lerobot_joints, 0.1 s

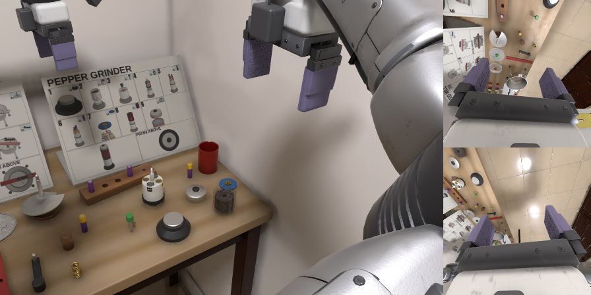R joints 98 6 -70 77 -87 112 -107, 527 39 508, 0 0 -100, 0 -100 0, 94. L joints 1 82 21 117 96 -111 33, 355 490 419, 3 -6 -100, 8 -99 7, 94. Torso joints 581. Base. Camera 218 -275 692, 48 68 -55, 83 -55 5
{"right_j1.pos": 97.6, "right_j2.pos": 5.6, "right_j3.pos": -70.2, "right_j4.pos": 77.1, "right_j5.pos": -86.8, "right_j6.pos": 111.7, "right_j7.pos": -106.5, "right_grip.pos": 100, "left_j1.pos": 1.3, "left_j2.pos": 81.9, "left_j3.pos": 21.4, "left_j4.pos": 117.4, "left_j5.pos": 95.9, "left_j6.pos": -110.5, "left_j7.pos": 32.6, "left_grip.pos": 100, "t1.pos": 580.7, "forward.pos": 0.0, "left.pos": 0.0, "turn_left.pos": 0.0}

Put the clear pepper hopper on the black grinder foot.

{"right_j1.pos": 97.6, "right_j2.pos": 5.6, "right_j3.pos": -70.2, "right_j4.pos": 77.2, "right_j5.pos": -86.9, "right_j6.pos": 111.6, "right_j7.pos": -106.5, "right_grip.pos": 100, "left_j1.pos": 7.0, "left_j2.pos": 76.1, "left_j3.pos": 15.3, "left_j4.pos": 111.3, "left_j5.pos": 90.7, "left_j6.pos": -109.3, "left_j7.pos": 32.8, "left_grip.pos": 100, "t1.pos": 581.2, "forward.pos": 0.0, "left.pos": 0.0, "turn_left.pos": 0.0}
